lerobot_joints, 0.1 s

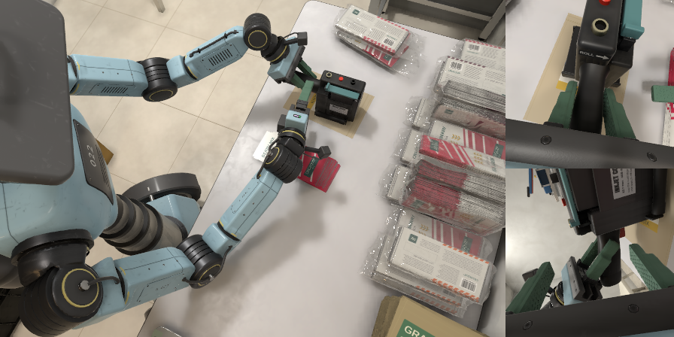R joints 28 -3 -25 81 -130 39 51, 587 75 120, 61 76 -23, -16 -17 -97, 95. L joints 38 8 -10 76 37 -76 146, 626 148 73, 49 -46 -74, -70 -72 -1, 32. Torso joints 230. Camera 363 -384 999, 3 36 -93, 93 -35 -10
{"right_j1.pos": 28.0, "right_j2.pos": -3.1, "right_j3.pos": -24.9, "right_j4.pos": 80.6, "right_j5.pos": -130.3, "right_j6.pos": 39.0, "right_j7.pos": 51.5, "right_grip.pos": 86, "left_j1.pos": 37.8, "left_j2.pos": 8.1, "left_j3.pos": -10.3, "left_j4.pos": 75.6, "left_j5.pos": 36.9, "left_j6.pos": -76.3, "left_j7.pos": 145.8, "left_grip.pos": 29, "t1.pos": 230.0}

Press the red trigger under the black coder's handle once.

{"right_j1.pos": 26.4, "right_j2.pos": -0.1, "right_j3.pos": -23.3, "right_j4.pos": 89.7, "right_j5.pos": -133.0, "right_j6.pos": 44.7, "right_j7.pos": 56.3, "right_grip.pos": 86, "left_j1.pos": 37.8, "left_j2.pos": 8.1, "left_j3.pos": -10.3, "left_j4.pos": 75.6, "left_j5.pos": 37.0, "left_j6.pos": -76.2, "left_j7.pos": 145.7, "left_grip.pos": 0, "t1.pos": 230.0}
